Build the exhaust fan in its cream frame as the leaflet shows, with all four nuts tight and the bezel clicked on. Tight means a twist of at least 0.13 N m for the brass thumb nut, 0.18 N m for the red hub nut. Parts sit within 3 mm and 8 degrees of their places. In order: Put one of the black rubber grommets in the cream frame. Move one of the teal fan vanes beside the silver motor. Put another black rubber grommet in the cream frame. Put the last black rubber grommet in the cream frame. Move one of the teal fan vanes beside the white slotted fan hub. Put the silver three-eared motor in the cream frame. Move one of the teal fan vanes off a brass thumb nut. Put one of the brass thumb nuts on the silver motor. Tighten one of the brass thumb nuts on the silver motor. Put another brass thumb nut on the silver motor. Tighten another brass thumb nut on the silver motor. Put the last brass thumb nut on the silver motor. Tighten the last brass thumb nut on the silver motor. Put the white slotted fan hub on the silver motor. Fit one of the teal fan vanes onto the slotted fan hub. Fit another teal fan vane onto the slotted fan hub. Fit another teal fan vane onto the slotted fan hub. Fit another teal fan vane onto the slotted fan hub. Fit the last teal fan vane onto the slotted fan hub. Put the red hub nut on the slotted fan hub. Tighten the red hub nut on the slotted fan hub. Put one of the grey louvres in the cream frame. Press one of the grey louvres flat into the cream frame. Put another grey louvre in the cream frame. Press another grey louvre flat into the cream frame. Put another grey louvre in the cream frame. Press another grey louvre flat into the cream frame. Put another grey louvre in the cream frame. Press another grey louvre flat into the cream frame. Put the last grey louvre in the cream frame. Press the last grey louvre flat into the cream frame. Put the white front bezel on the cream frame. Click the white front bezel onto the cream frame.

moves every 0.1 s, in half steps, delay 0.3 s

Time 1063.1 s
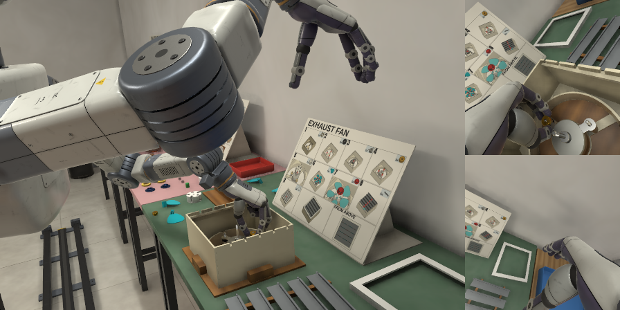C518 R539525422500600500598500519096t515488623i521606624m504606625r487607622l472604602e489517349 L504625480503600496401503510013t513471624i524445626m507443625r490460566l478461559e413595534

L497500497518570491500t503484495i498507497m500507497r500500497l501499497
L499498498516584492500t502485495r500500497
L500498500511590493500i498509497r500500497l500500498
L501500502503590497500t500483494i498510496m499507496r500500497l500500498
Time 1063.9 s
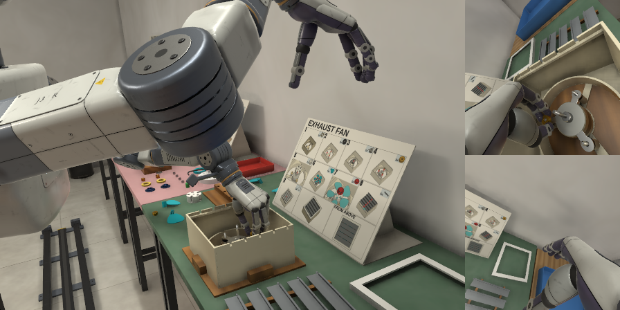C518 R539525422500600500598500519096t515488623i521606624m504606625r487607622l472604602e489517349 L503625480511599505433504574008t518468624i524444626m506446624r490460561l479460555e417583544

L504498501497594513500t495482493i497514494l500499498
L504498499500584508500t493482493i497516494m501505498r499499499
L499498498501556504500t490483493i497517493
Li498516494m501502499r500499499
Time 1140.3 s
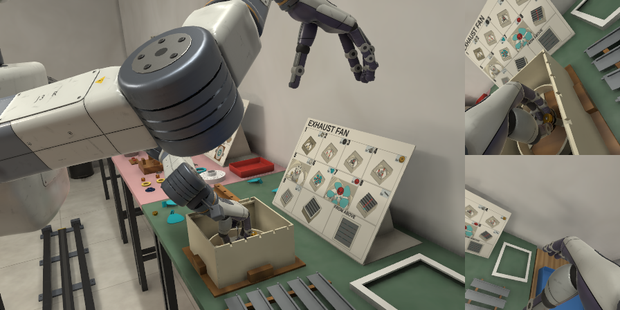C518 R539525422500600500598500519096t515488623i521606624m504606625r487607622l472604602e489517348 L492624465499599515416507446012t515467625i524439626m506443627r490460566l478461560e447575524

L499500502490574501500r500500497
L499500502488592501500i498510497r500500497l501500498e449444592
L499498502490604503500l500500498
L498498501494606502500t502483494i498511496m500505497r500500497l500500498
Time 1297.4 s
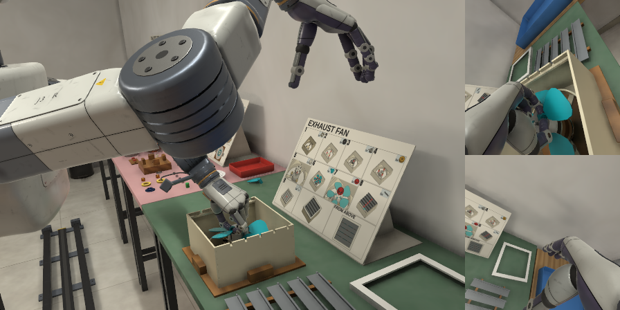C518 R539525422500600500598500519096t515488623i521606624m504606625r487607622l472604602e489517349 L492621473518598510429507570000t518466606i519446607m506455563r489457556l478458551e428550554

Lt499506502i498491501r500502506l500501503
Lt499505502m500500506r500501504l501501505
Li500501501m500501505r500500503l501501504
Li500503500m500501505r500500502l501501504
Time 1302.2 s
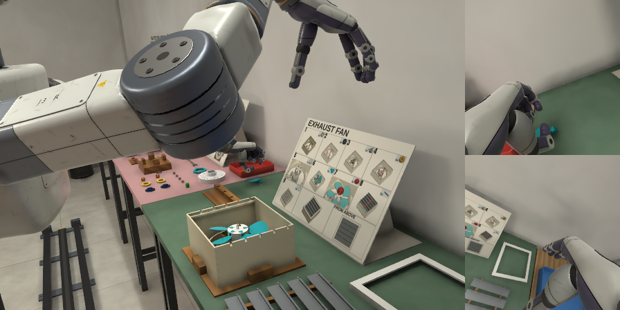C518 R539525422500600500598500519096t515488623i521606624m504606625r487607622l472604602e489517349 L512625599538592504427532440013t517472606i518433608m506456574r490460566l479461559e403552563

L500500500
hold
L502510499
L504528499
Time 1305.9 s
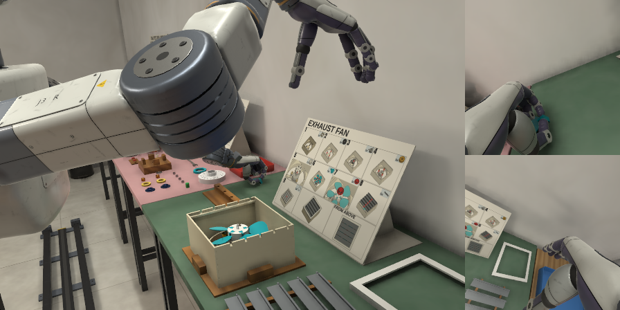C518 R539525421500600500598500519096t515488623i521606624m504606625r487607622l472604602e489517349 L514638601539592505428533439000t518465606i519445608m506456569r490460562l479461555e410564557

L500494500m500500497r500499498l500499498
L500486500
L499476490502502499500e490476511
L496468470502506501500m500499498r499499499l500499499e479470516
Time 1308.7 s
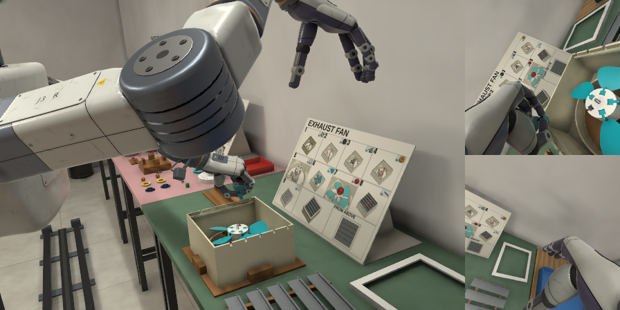C518 R539525422500600500598500519096t515488623i521606624m504606625r487607622l472604602e489517349 L497607494531592523405527517000t517465606i519445608m507455563r490458556l478458551e414556559

L496538486
L498522499
L500506500
hold
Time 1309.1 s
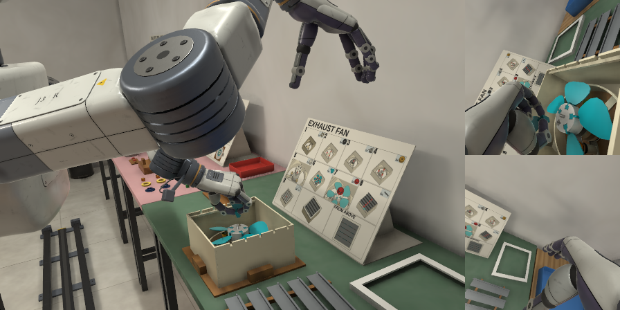C518 R539525421500600500598500519096t515488623i521606624m504606625r487607622l472604602e489517349 L495613481533591526407526527000t517465606i519445608m507455563r490458556l478458551e423564552

hold
hold
L501498502496498493500
L501498502494496485500
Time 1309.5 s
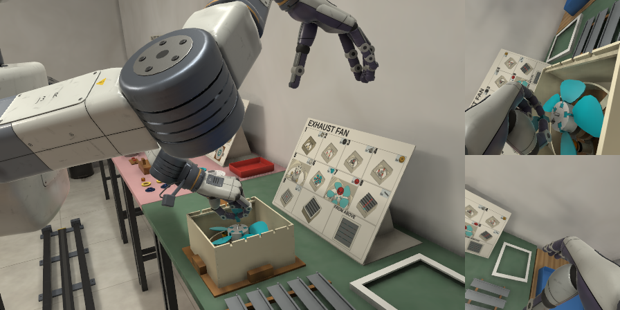C518 R539525422500600500598500519096t515488623i521606624m504606625r487607622l472604602e489517349 L495615481533591526407526527000t517465606i519445608m507455563r490458556l478458551e423566551

L500504500494496485500
L499512498497498490500
L499514498498500494500
L500512500
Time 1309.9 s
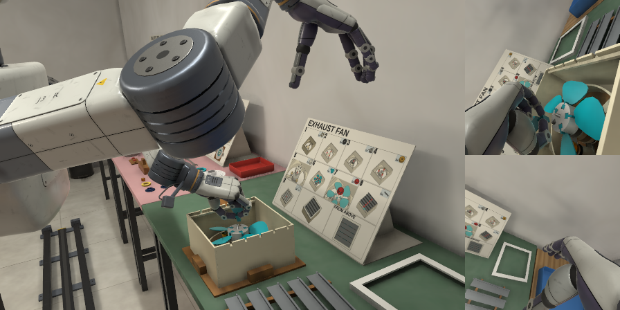C518 R539525422500600500598500519096t515488623i521606624m504606625r487607622l472604602e489517349 L495615481538589524409532524000t517465606i519445608m507455563r490458556l478458551e421567551

L500508500
Le506496500
L498504499
L498502499
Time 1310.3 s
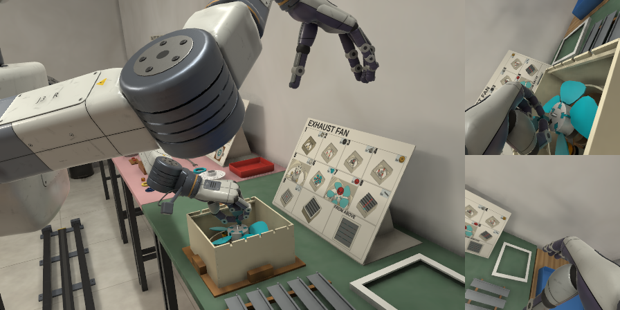C518 R539525421500600500598500519096t515488623i521606624m504606625r487607622l472604602e489517349 L495617481541588523410536524000t517465606i519445608m507455563r490458556l478458551e420569551

L497504497
L497504497499498502500
L500504500488496516500
L505504505476494529500
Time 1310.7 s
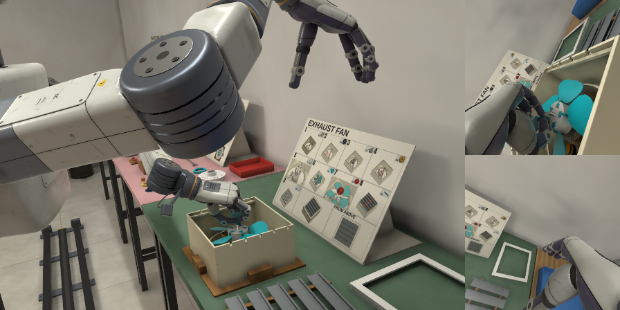C518 R539525421500600500598500519096t515488623i521606624m504606625r487607622l472604602e489517349 L495618480541588523410536524000t517465606i519445608m507455563r490458556l478458551e420569551

L508504508472494536500
L508504506472496536500
L508504506475496531500
L505506505480498526500
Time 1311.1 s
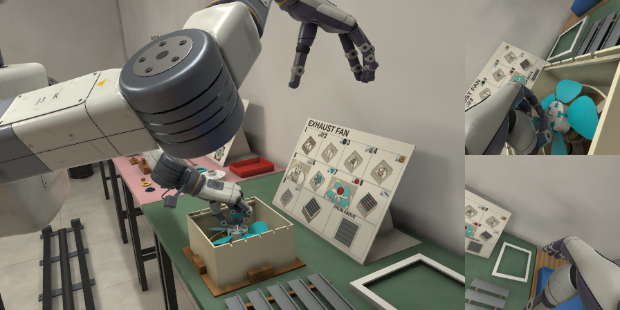C518 R539525421500600500598500519096t515488623i521606624m504606625r487607622l472604602e489517349 L495619480529594515405527518000t517465606i519445608m507455563r490458556l478458551e421567552

hold
L500500500495500505500
hold
hold
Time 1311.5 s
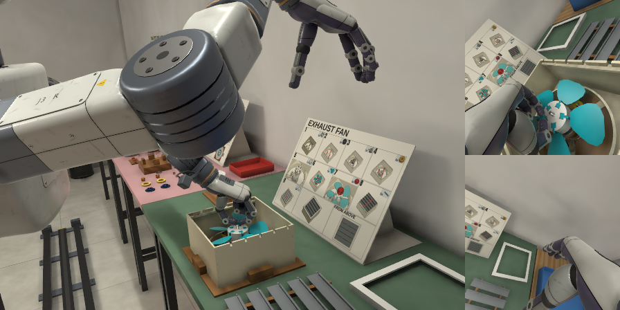C518 R539525422500600500598500519096t515488623i521606624m504606625r487607622l472604602e489517349 L495620481510600501401509513000t517465606i519445608m507455563r490458556l478458551e421563553

hold
L500500500500492500500
L498500501500486500500
L498500501500488500500
hold
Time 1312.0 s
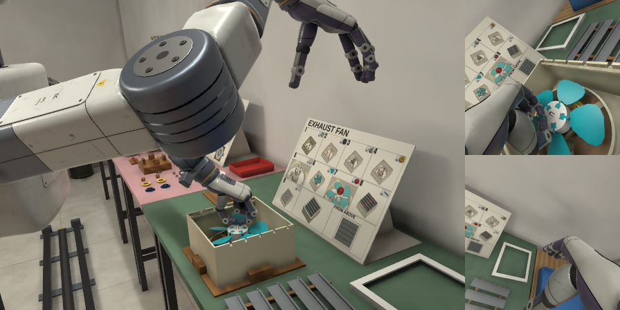C518 R539525422500600500598500519096t515488623i521606624m504606625r487607622l472604602e489517349 L495620481509600500401509513000t517465606i519445608m507455563r490458556l478458551e421562554

hold
hold
hold
L500502500
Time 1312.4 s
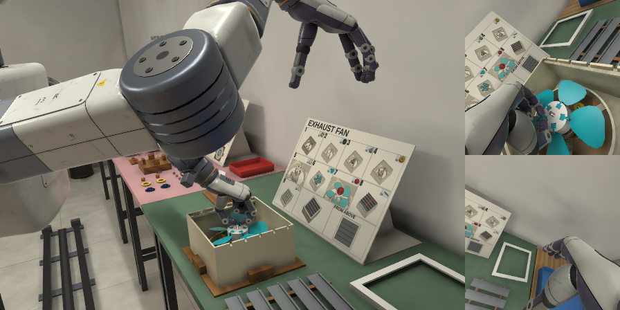C518 R539525421500600500598500519096t515488623i521606624m504606625r487607622l472604602e489517349 L495620481509600500401509506000t517465606i519445608m507455563r490458556l478458551e422563553

hold
hold
hold
Lt501497499i501504498r500499500
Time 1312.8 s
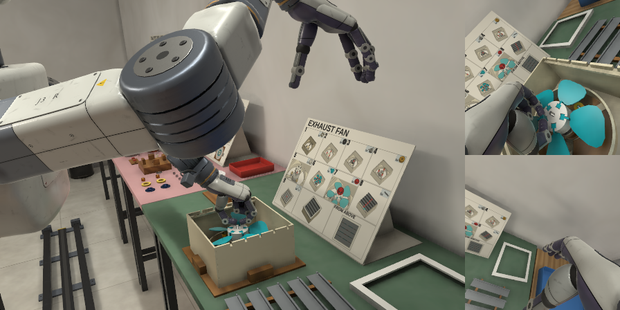C518 R539525422500600500598500519096t515488623i521606624m504606625r487607622l472604602e489517349 L495620481509600500401509506000t517465606i519445608m507455563r490458556l478458551e422563553

Lt500499499i500501499
Lt500501500i500499500r500501500
Lt500503500i500497500r500501500
Lt500506501i500495500
Lt500507501i499491499m500501505r500500503l500501503
Lt500502500i499494500m500501506r500501504
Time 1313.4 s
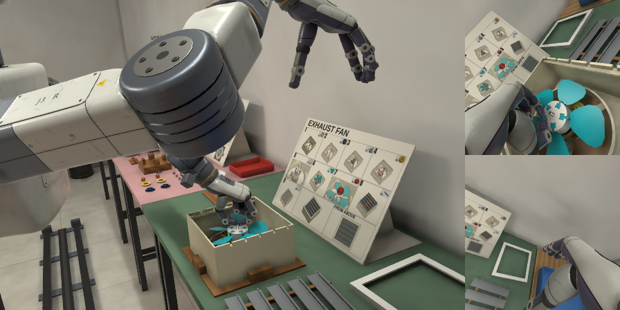C518 R539525422500600500598500519096t515488623i521606624m504606625r487607622l472604602e489517349 L495620481509600500401509506001t517465606i519445608m507455563r490458556l478458551e422563553

Lt500499500i499497500m500500506r500501508l501502506
Lm500500506l500501503
Lm500500505
L499498498m500501504r500500502l500500502
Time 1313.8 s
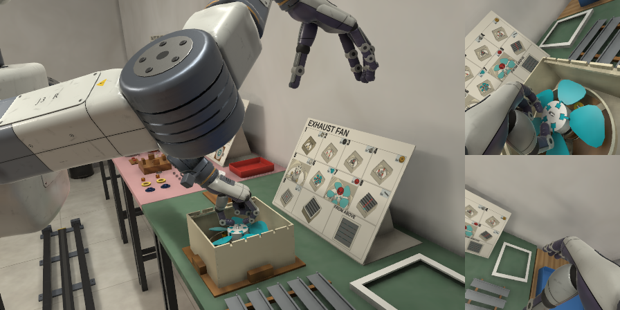C518 R539525422500600500598500519096t515488623i521606624m504606625r487607622l472604602e489517349 L495620481509600500401509506011t517472607i518437608m507456567r490459559l478459553e422563553

L498488499501500504500m500500502
L494476500500500508500r500500501e509478504
L488476503501500518500l500500502
L482486503501500527500
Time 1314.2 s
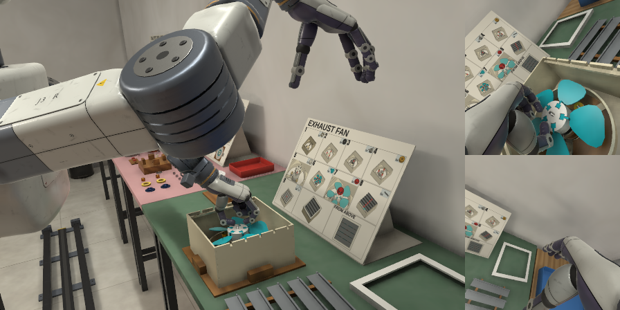C518 R539525422500600500598500519096t515488623i521606624m504606625r487607622l472604602e489517349 L495620481509600500401509506009t517470607i518436608m507456573r490460565l478460556e422563553

L482500501501500527500
L485508500499500521500l501500501
L492518500499500513500
L498520499
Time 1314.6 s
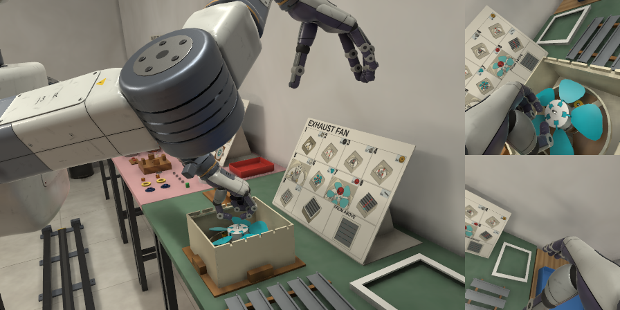C518 R539525421500600500598500519096t515488623i521606624m504606625r487607622l472604602e489517349 L492617481498600501400498506009t517470607i518436608m507456574r490460566l478461559e424559553

hold
hold
hold
L500484500t500503500i500497500
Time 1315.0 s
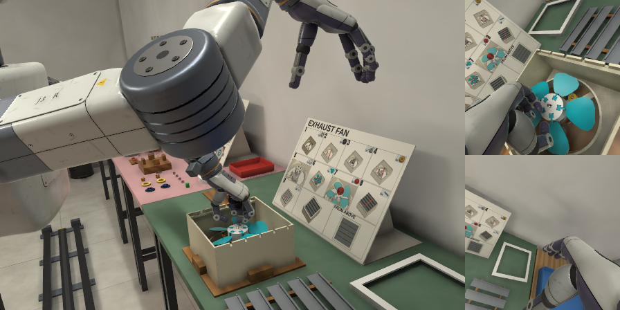C518 R539525422500600500598500519096t515488623i521606624m504606625r487607622l472604602e489517349 L490619481488599501401488506009t517470607i518436608m507456574r490460566l479461560e426559552

L500464500
L500446500
L500440500
L500446500
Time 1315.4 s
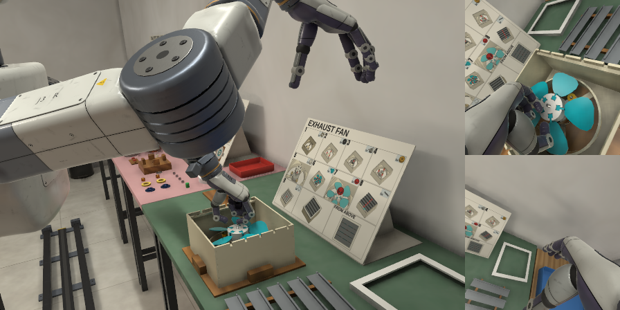C518 R539525422500600500598500519096t515488623i521606624m504606625r487607622l472604602e489517349 L490618481488599500401488506011t517471607i518435608m507456574r490460566l479461560e426559552

L500460500e507478502
L500480500
hold
L500498500
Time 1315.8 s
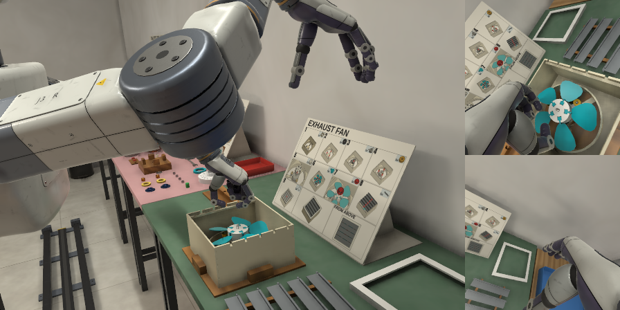C518 R539525421500600500598500519096t515488623i521606624m504606625r487607622l472604602e489517349 L490607481488599501401488506013t517473607i518433608m507456574r490460566l479461560e427555553

hold
hold
hold
hold
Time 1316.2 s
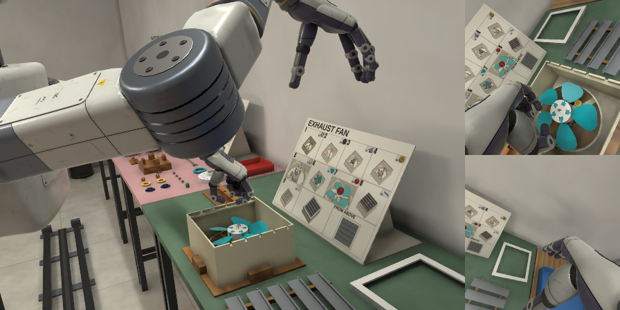C518 R539525422500600500598500519096t515488623i521606624m504606625r487607622l472604602e489517349 L490606481488599501401488506013t517473607i518433608m507456574r490460566l479461560e427553554

Lt500503504i499496506m499500504
Lt500513513i500484515m499498521
Lt500526517i502470516m498477542
Lt501531512i504469509m500445544
Lt499525504i506478501m501447528
Lt498514499i505491499m502464509
Lt497507498m501483500
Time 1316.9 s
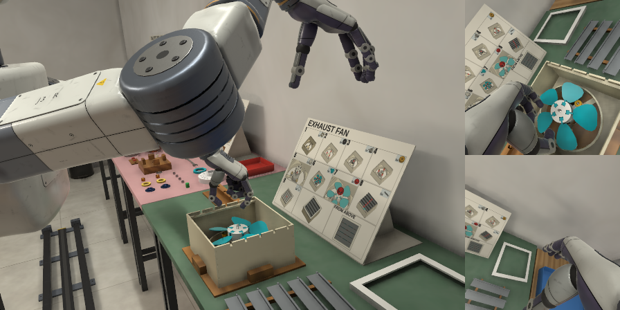C518 R539525422500600500598500519096t515488623i521606624m504606625r487607622l472604602e489517349 L490606481488599501401488506036t518486620i517416623m505453597r490460566l479461560e427553554

Lt498503499
hold
hold
hold
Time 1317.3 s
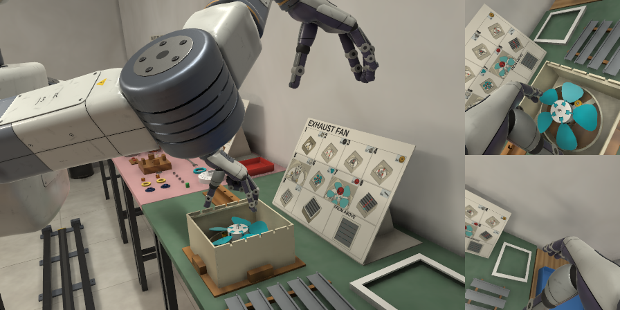C518 R539525422500600500598500519096t515488623i521606624m504606625r487607622l472604602e489517349 L490606481488599501401488506096t516511623i524394624m506398626r490460566l479461560e427553554

hold
L511484510500506500500t500487501i500508501m500509500
L524470521499512498500t500483501i500512501m500513500
L549472539498522494500t500485501i500513500m500512500
L570488554498532492500t500487500i500511500m500512500
L583502565498538492500t500487500i500512500m500512500
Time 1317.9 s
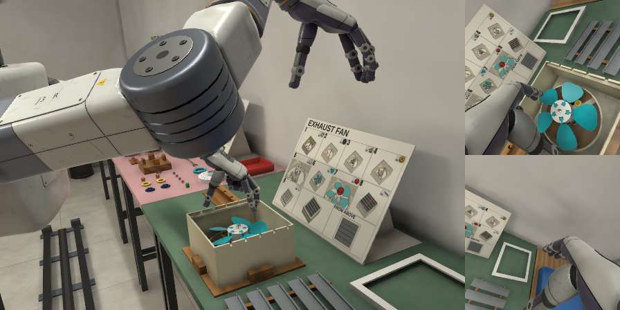C518 R539525421500600500598500519096t515488623i521606624m504606625r487607622l472604602e489517349 L490605481488599501401488508096t515510623i524397625m506396625r490460566l479461560e427553554

L586512569498538492500t500488500i500512500m500512500
L584526567497538490500t500496500i500511500m500512500
L578538562497536490500t500498500i500505500m500505500
L571554558498534492500t500498500i500504500m500504500
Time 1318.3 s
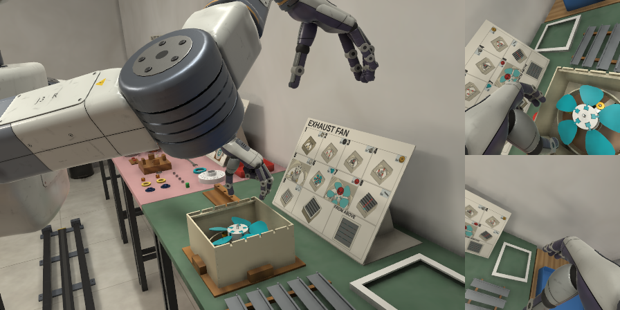C518 R539525421500600500598500519096t515488623i521606624m504606625r487607622l472604602e489517349 L503602491492600502404492526062t515490624i524413626m506413625r490460566l479461560e425550556

L563566552496530493500t500501500i500501500m501500500e527524478
L544582536497522495500t500497500i500503500m500503500r500500499l500500499
L529588524499514496500t500498500i500501500m500501500r499500500
L511578510t500496500i500502500m500502500r500500499
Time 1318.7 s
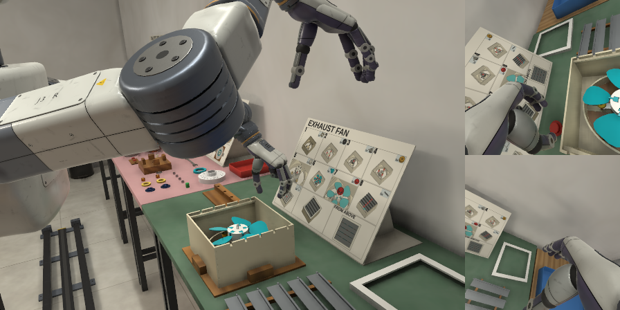C518 R539525421500600500598500519096t515488623i521606624m504606625r487607622l472604602e489517349 L518608503497600501413497549046t515484624i524423625m506423625r490460566l479461560e427552554

L503556503t500499500i500499500m500499500r500500501
L499530498m500499500l500500501
Li500499500
L500502500
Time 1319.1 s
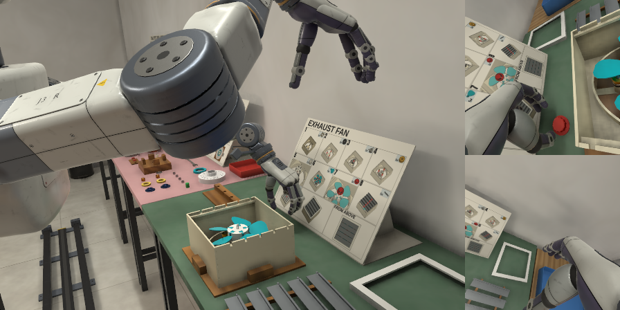C518 R539525422500600500598500519096t515488623i521606624m504606625r487607622l472604602e489517349 L525624508499600500419499559042t515482624i524425625m506425625r490460565l479460559e431559549

Lm500501500
hold
L498506501
L498520499
L498530499499500498500
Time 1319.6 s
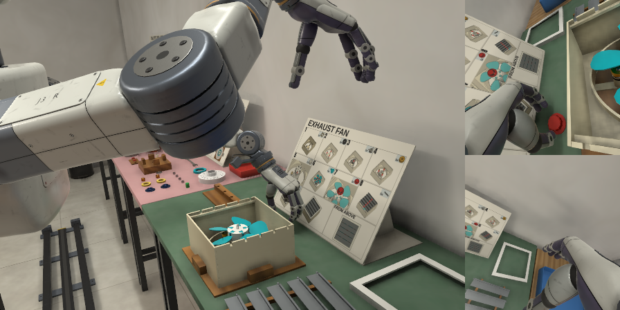C518 R539525422500600500598500519096t515488623i521606624m504606625r487607622l472604602e489517349 L525628508500600500419500559042t515481624i524425625m506424625r490460566l478460560e432561548

L498530499
L500524500
L500518500
L500512500
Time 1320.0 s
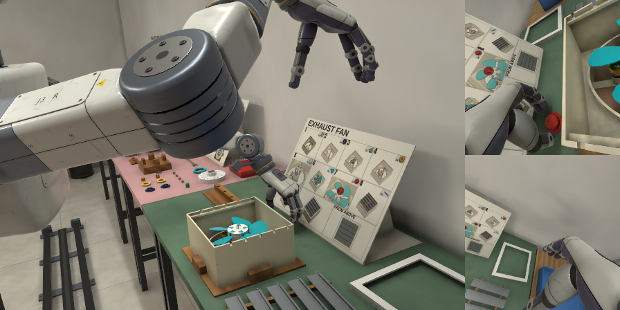C518 R539525421500600500598500519096t515488623i521606624m504606625r487607622l472604602e489517349 L525631508500600500419500559042t515481624i524425625m506425625r490460566l478460560e431562548

L500506500
hold
hold
hold
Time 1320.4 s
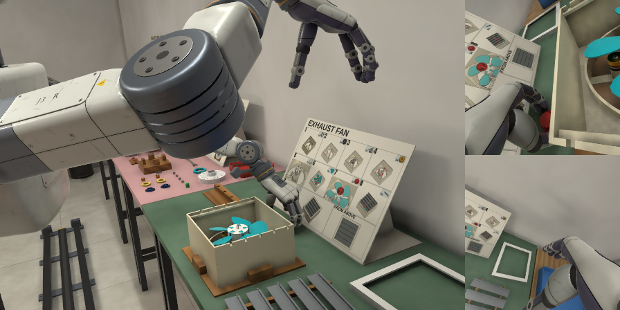C518 R539525422500600500598500519096t515488623i521606624m504606625r487607622l472604602e489517349 L525635508500600500419501559042t515481624i524425625m506425625r490460566l478460560e431564547

Lt500495500i500505500m500505500
hold
Li500505500m500505500
Lt500496500i500505500m500505500
Lt500496500i500505500m500505500
Lt500496500i500505500m500505500
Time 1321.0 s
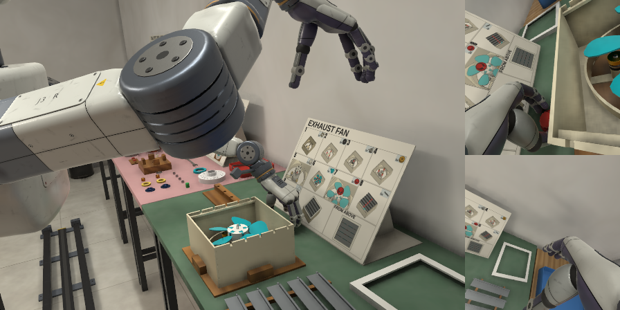C518 R539525422500600500598500519096t515488623i521606624m504606625r487607622l472604602e489517349 L525636508500600500419501559035t515478624i524428625m506429625r490460566l478460560e431564547

Lt500496500i500505500m500505500
Lt500496500i500506500m500505500
Lt500501500i500501500m500505500
Lt500496499i499502499m500501499l500500499
